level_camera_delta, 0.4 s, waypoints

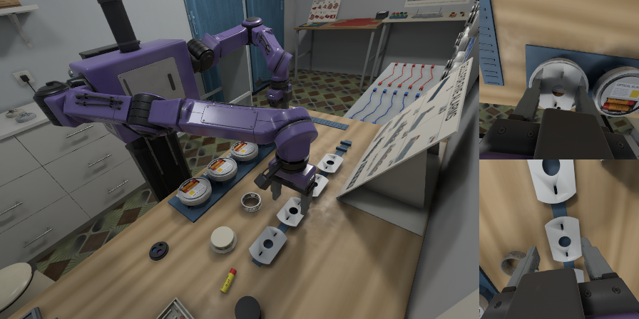R 75 436 359, 0 100 0, 76 0 -65, 70. L 110 425 781, 0 100 0, -69 0 -72, 57. Base. Camera 485, -8 62 78, 99 13 0

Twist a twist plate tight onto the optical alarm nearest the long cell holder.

R500500500 L501502501500511500497 B500500500
